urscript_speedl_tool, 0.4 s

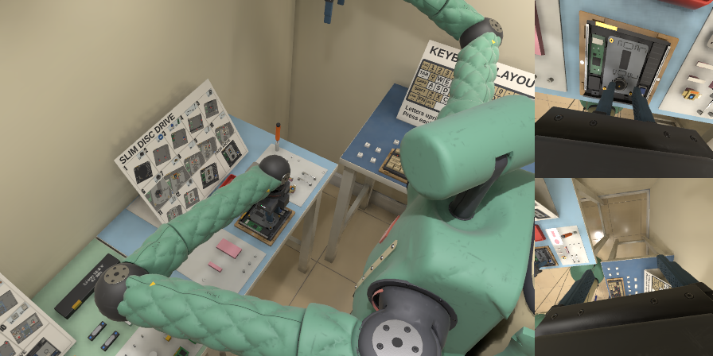R 215 753 1288, 0 100 0, 44 0 90, 110. L 23 1138 774, 0 100 0, 54 0 84, 30. Camera 1978, 0 78 63, 100 0 0

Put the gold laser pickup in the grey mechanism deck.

speedl(in_tool([0.000, 0.000, 0.000, 0.00, 0.00, 0.00]), a=5) # right
rq_move(0) # right
speedl(in_tool([0.010, 0.138, -0.009, 0.01, -0.01, 0.00]), a=5) # left
rq_move(191) # left
